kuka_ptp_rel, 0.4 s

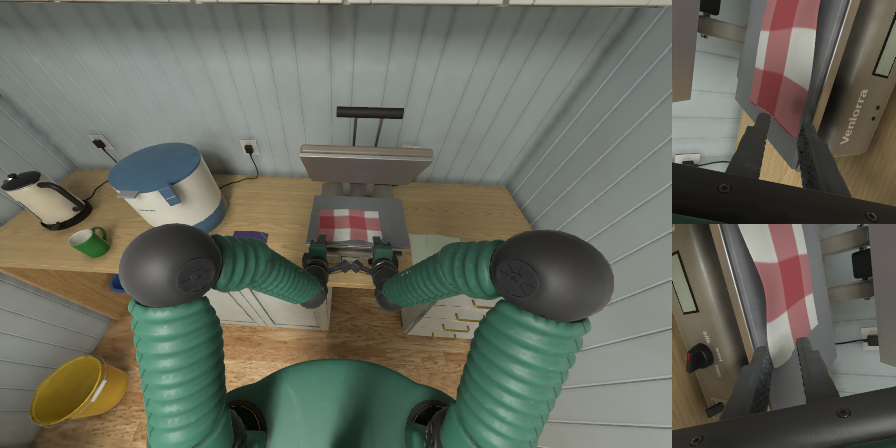R joints 15 25 33 143 -153 52 68, 542 -135 1009, 87 -3 -49, 49 -1 87, 26. L joints 2 29 33 137 -142 53 64, 548 46 1009, 87 -4 -48, -48 2 -87, 29. Torso joints 651. Base. Head 0 50. Camera 109 0 1634, 64 0 -77, 0 -100 0

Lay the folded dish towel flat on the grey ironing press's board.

R: PTP_REL {A1 -1.32, A2 -2.03, A3 0.30, A4 -2.20, A5 5.02, A6 -4.96, A7 -2.85}
R: GRIP(0.3)
L: PTP_REL {A1 -0.02, A2 -3.88, A3 0.47, A4 -0.18, A5 5.14, A6 -5.33, A7 -3.22}
L: GRIP(32.8)
